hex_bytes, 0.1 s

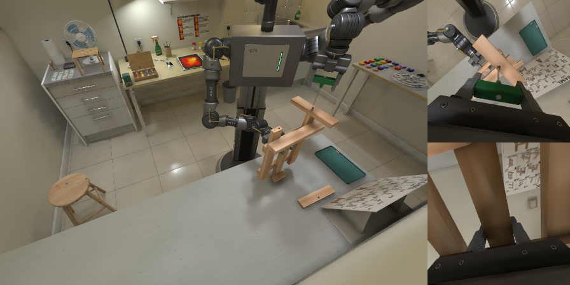R 345 724 632, 50 -2 -86, 86 0 50, 48. L 419 408 690, 2 100 1, 89 -1 -45, 75. Base. Camera 975, -1 73 69, 100 2 0

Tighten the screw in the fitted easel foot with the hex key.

800800800800800800A817F87FF81580080080068C800800800
